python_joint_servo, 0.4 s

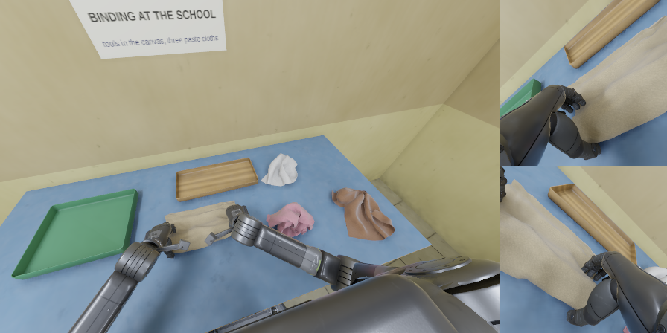R joints 11 17 -49 112 -9 -79 48, 371 -43 15, 4 0 -100, 100 9 4, 72, tips 15 1 124, 21 88 126, 4 87 125, -13 86 121, -27 84 109. L joints -1 33 -30 120 2 -70 43, 368 191 15, 4 0 -100, -100 0 -4, 74, tips 15 -1 124, 21 -90 126, 4 -90 125, -13 -89 121, -27 -85 110. Torso joints 371. Base. Camera 66 -21 664, 66 -19 -72, -27 -96 0
right.servo_j([0.192, 0.298, -0.860, 1.960, -0.158, -1.378, 0.837])
right.gripper.move(0.072)
right.move_thumb(0.015, 0.001, 0.124)
right.move_index(0.021, 0.088, 0.126)
right.move_middle(0.004, 0.087, 0.125)
right.move_ring(-0.013, 0.086, 0.121)
right.move_little(-0.027, 0.084, 0.109)
left.servo_j([-0.022, 0.573, -0.522, 2.099, 0.033, -1.217, 0.742])
left.gripper.move(0.074)
left.move_thumb(0.015, -0.001, 0.124)
left.move_index(0.021, -0.090, 0.126)
left.move_middle(0.004, -0.090, 0.125)
left.move_ring(-0.013, -0.089, 0.121)
left.move_little(-0.027, -0.085, 0.110)
torso.move(0.371)
base.move(0.000, 0.000, 0.000)

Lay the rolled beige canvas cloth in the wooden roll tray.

right.servo_j([0.189, 0.300, -0.863, 1.951, -0.169, -1.363, 0.842])
right.gripper.move(0.042)
right.move_thumb(0.015, 0.016, 0.124)
right.move_index(0.021, 0.074, 0.125)
right.move_middle(0.004, 0.074, 0.125)
right.move_ring(-0.013, 0.074, 0.121)
right.move_little(-0.027, 0.076, 0.109)
left.servo_j([-0.023, 0.572, -0.523, 2.092, 0.027, -1.208, 0.744])
left.gripper.move(0.042)
left.move_thumb(0.015, -0.018, 0.125)
left.move_index(0.021, -0.073, 0.126)
left.move_middle(0.004, -0.074, 0.125)
left.move_ring(-0.013, -0.074, 0.121)
left.move_little(-0.028, -0.077, 0.109)
